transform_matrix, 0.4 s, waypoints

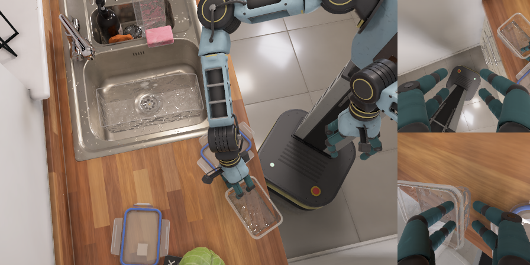R 468 -207 946, 19 43 -88, -36 -81 -47, 28, tips 18 -23 131, 19 22 131, -19 21 131, -19 -22 131. L 291 -35 1164, 22 27 -94, 42 -89 -16, 49, tips 19 32 130, 19 -33 131, -19 -33 131, -19 33 131. Camera 681 -208 1972, -27 -17 -95, -54 84 0
right matrix: 0.913 -0.360 0.191 0.468 -0.407 -0.808 0.425 -0.207 0.001 -0.466 -0.885 0.946; gripper: 0.028; thumb: 0.018 -0.023 0.131; index: 0.019 0.022 0.131; middle: -0.019 0.021 0.131; ring: -0.019 -0.022 0.131
left matrix: 0.881 0.420 0.216 0.291 0.361 -0.894 0.266 -0.035 0.305 -0.156 -0.939 1.164; gripper: 0.049; thumb: 0.019 0.032 0.130; index: 0.019 -0.033 0.131; middle: -0.019 -0.033 0.131; ring: -0.019 0.033 0.131

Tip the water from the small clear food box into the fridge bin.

right matrix: 0.914 -0.357 0.193 0.468 -0.406 -0.810 0.424 -0.208 0.005 -0.466 -0.885 0.947; gripper: 0.011; thumb: 0.018 -0.013 0.132; index: 0.019 0.014 0.131; middle: -0.019 0.012 0.131; ring: -0.019 -0.012 0.131
left matrix: 0.881 0.422 0.213 0.291 0.365 -0.894 0.260 -0.035 0.300 -0.151 -0.942 1.164; gripper: 0.050; thumb: 0.019 0.033 0.130; middle: -0.019 -0.032 0.131; ring: -0.019 0.034 0.131
